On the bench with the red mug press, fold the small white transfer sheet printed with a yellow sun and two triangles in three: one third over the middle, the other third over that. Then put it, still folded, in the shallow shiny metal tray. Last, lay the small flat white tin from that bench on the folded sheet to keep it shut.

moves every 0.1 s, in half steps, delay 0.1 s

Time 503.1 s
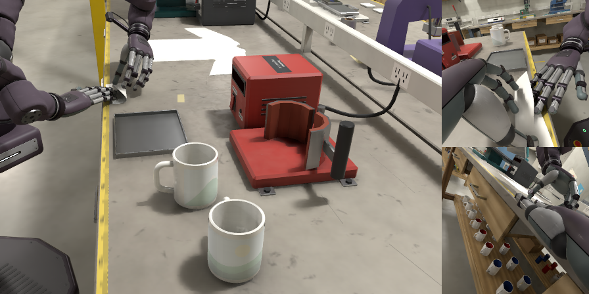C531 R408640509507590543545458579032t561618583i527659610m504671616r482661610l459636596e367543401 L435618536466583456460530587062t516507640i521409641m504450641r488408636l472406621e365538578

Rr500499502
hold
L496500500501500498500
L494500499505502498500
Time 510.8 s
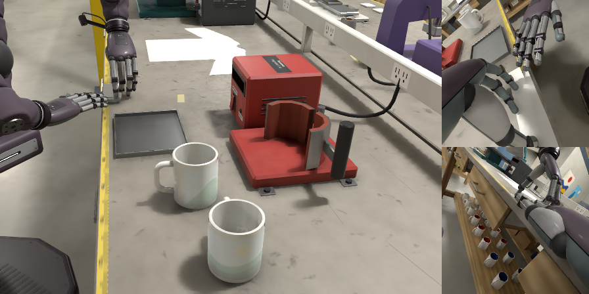C531 R407637491510590542543458580032t561618583i527659610m504671616r482661611l459636596e356544384 L431621534496600497478502597062t515507640i521409640m504451640r488408636l472406621e348527566

R523484487496494486500
R526484489497494489500
R529486493497492492500
R530490495498492495500
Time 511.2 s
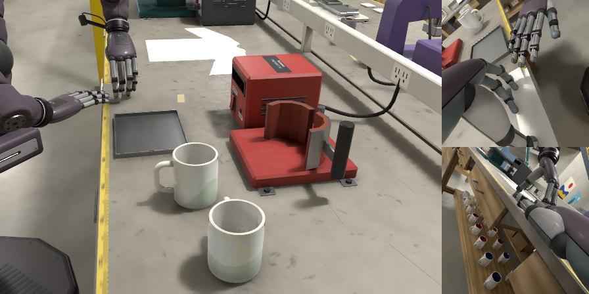C531 R411635489515590540538457582032t561618583i527659610m504671616r482661611l459636596e355545382 L431621534496600497478502597062t515507640i521409640m504451640r488408636l472406621e348527566

R531494496498490495500
R532494499500488496500 L498506499
R534496500499488497500
R534498500499490497500
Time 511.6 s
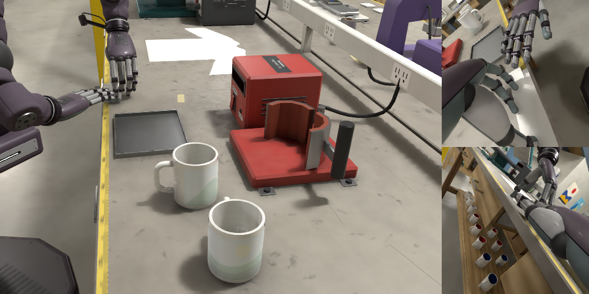C531 R416634489515590540532457585032t561618583i527659610m504671616r482661611l459636596e358551379 L431621534496600497478502597062t515507640i521409640m504451640r488408636l472406621e348527566

R530504502
R527512505500496500500 L496506500
R517518507
R511524506
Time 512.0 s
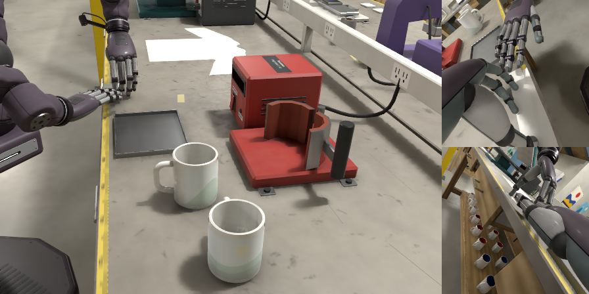C531 R421635489514591540528457586032t561618583i527659610m504671616r482661611l459636596e361557378 L431621534495600497478502597062t515507640i521409640m504451640r488408636l472406621e348527566

R503524504
R500524504
R499520502
R499516502
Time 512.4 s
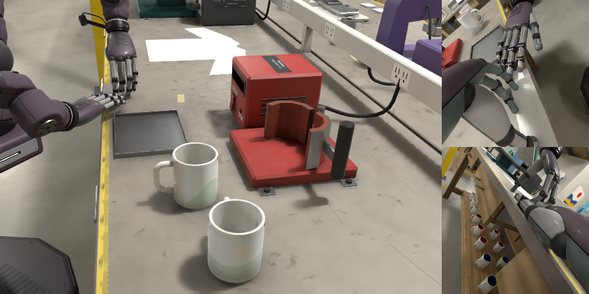C531 R422639490514590540528457586032t561618583i527659610m504671616r482661611l459636596e363559379 L431621534496600497478502597062t515507640i521409640m504451640r488408636l472406621e348527566

hold
hold
hold
hold
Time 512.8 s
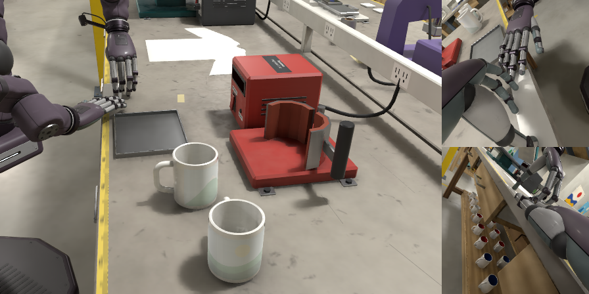C531 R422640490514590540528457586032t561618583i527660610m504671616r482661611l459636596e364560379 L431621534495600497478501597062t515507640i521409640m504451640r488408636l472406621e348526566

hold
R498502499
R498506499
R498510499
R498510499
R498512499
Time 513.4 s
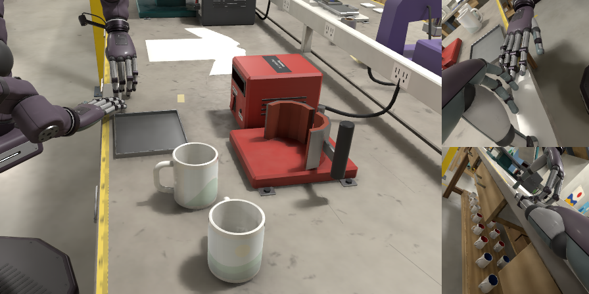C531 R422642490514590541528457586033t561618583i527660609m504671615r482661611l459636596e364560379 L431621534496600498478501597062t515507640i521409640m504451640r488408636l472406621e348526566

R497510501
Ri500498502
Ri500497503m500498503
R498506499i500497504m500497503
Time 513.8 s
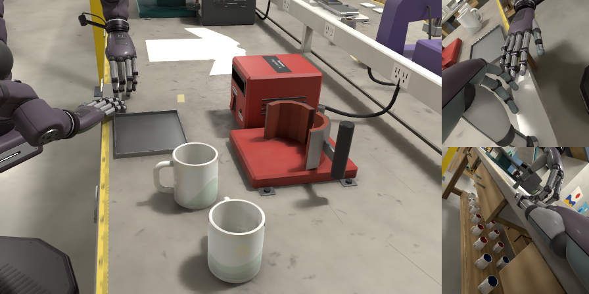C531 R422642490514590542528456585034t561618583i527661607m504672614r482662611l459636596e365562378 L431621534496600498478501597062t515507640i521409640m504451640r488408636l472406621e348526566

Ri500496504
Ri500496505m500496504
Ri500495505
Ri500495506m500496505
hold
R496506498i500495506m500496505
Ri500494507
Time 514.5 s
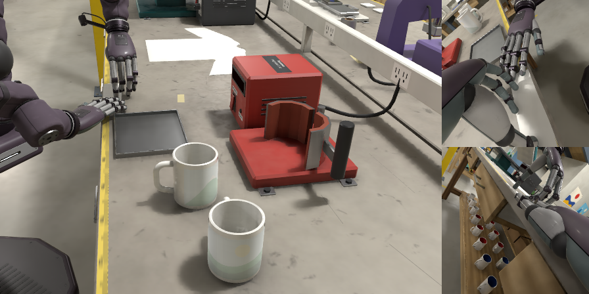C531 R422642490515589542528455585033t561618583i527661608m504672615r482662611l459636596e365562378 L431621534496600498478501597062t515507640i521409640m504451640r488408636l472406621e348526566

Rm500495505
Rm500495506
R496508498i500494507
hold
Ri500493507
Rm500494506
Ri500493508
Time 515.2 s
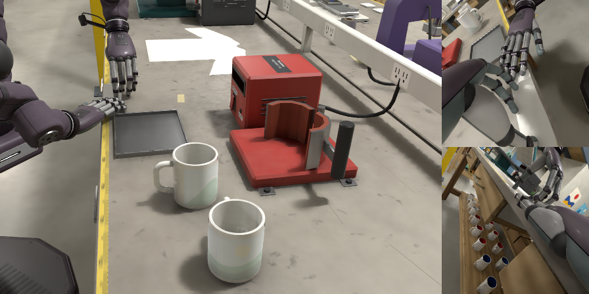C531 R422642491515589543528455585033t561618583i527660609m504671616r482662611l459636596e365563378 L431621534496600498478501597062t515507640i521409640m504451640r488408636l472406621e348526566

Ri500493508
hold
hold
Ri500492508
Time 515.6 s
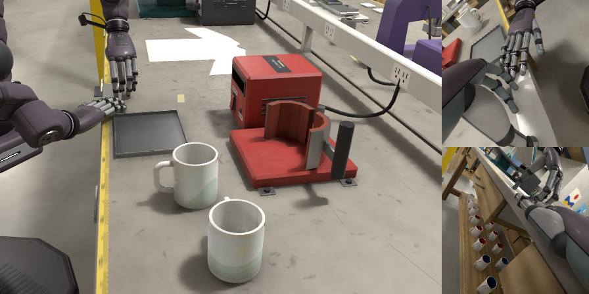C531 R422642491515589543528455585032t561618583i527660609m504671616r482662611l459636596e365563377 L431621534496600498478501597062t515507640i521409640m504451640r488408636l472406621e348526566

hold
Rm501495506
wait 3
Rm501494506
hold
Ri500492509
hold
hold
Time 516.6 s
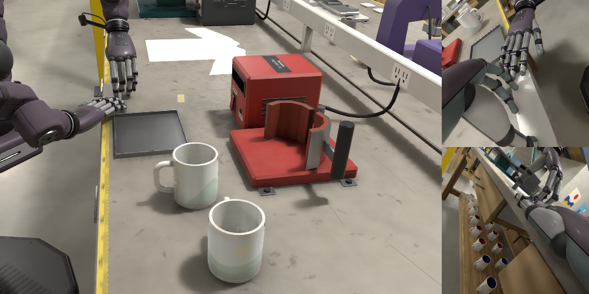C531 R422642491515589543528455585032t561618583i527660610m504671616r482662611l459636596e365563377 L431621534496600498478501597062t515507640i521409640m504451640r488408636l472406621e348526566

Rm500495506
hold
Ri499492508
hold
Ri499491508
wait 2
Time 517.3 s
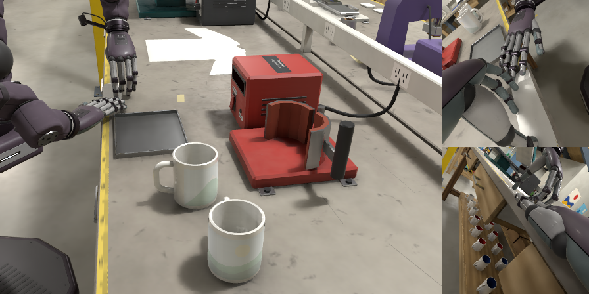C531 R422642491515589543528454584032t561618583i527659610m504671617r482662611l459636596e365563377 L431621534496600498478501597062t515507640i521409640m504451640r488408636l472406621e348526566

Ri500492509
R497508496
Rm500495505
hold
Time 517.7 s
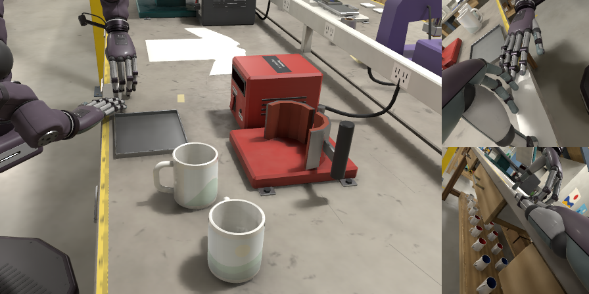C531 R422642490515589543528454585032t561618583i527659610m504670617r482662611l459636596e365563377 L431621534496600498478501597062t515507640i521409640m504451640r488408636l472406621e348526566

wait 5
Rm500495504
hold
Rm500496504
hold
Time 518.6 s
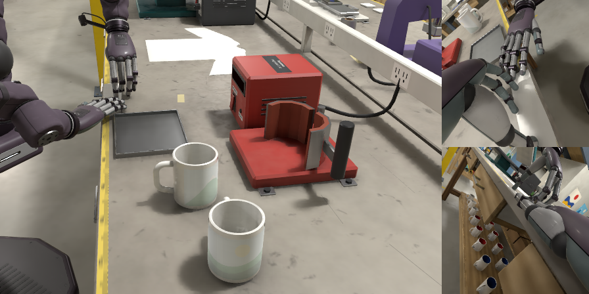C531 R422642490515589543528455585032t561618583i527659610m504670616r482662611l459636596e365563377 L431621534496600498478501597062t515507640i521409640m504451640r488408636l472406621e348526566

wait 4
Rm500497505
hold
hold
Rm500497503
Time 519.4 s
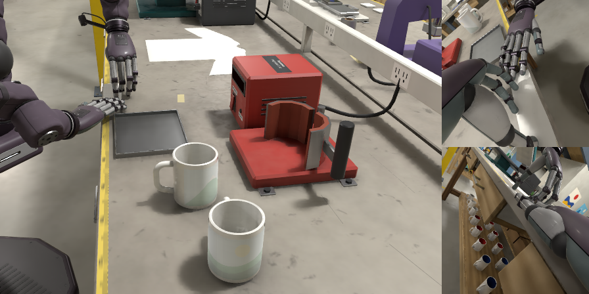C531 R422642490515589543528455585032t561618583i527659610m504671617r482662611l459636596e365563377 L431621534496600498478501597062t515507640i521409640m504451640r488408636l472406621e348526566

Rm500499501
Rm500498501
Rm500496503
hold
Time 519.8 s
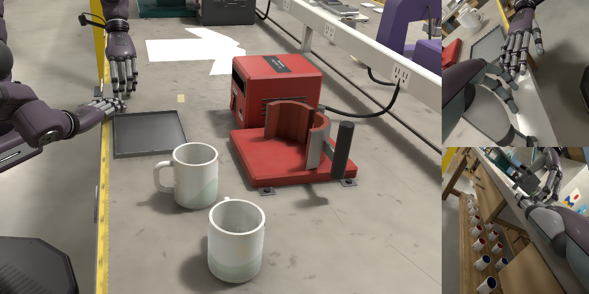C531 R422642490515589543528455585032t561618583i527660610m504671616r482662611l459636596e365563377 L431621534496600498478501597062t515508640i521409640m504451640r488408636l472406621e348526566

Ri499492509
hold
hold
hold
Ri499491508
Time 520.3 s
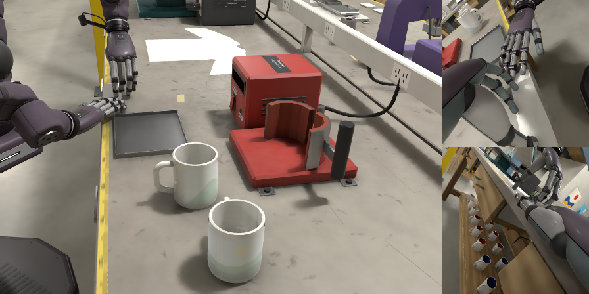C531 R422642490515589543528454585032t561618583i527660610m504670616r482662611l459636596e365563377 L431621534496600498478501597062t515508640i521409640m504451640r488408636l472406621e348526566

hold
Rm500498504
L497504501
L497500501
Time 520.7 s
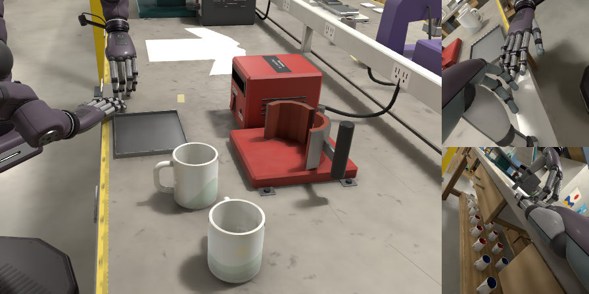C531 R422642491515589543528455585032t561618583i527659609m504671616r482662611l459636596e365563377 L431621534496600498478501597063t515507640i521409640m504451640r488408636l472406621e348526566

Rm500499501 L497494501
Ri499492509 L497488501
R496508498m500499500 L497484501
Rm501497502 L496480498
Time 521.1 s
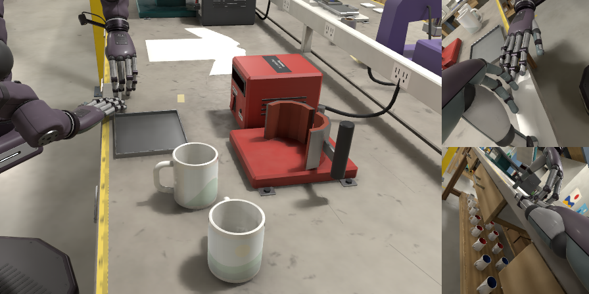C531 R422642490515589543528455585033t561618583i527660609m504672616r482662611l459636596e365563377 L431620534495600498478501598063t515507640i521409641m504450641r488408636l472406621e347526566

Ri499491510m501496503 L497480496
hold
hold
L498500499
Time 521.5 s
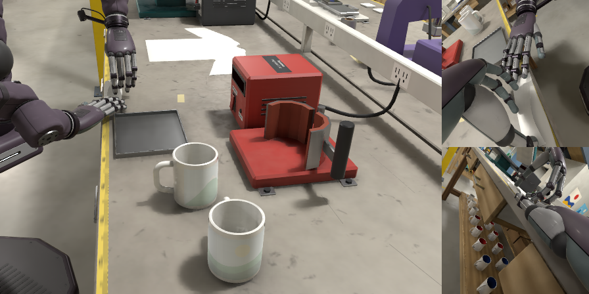C531 R422642490515589543528455585032t561618583i527660610m504670616r482662611l459636596e365563377 L431618534495600498478501598063t515507640i521409641m504450641r488408636l472406621e346526566

Rm500498503
hold
hold
Ri500491509
Lt500493500i500507500m500475501r500507500l500505500
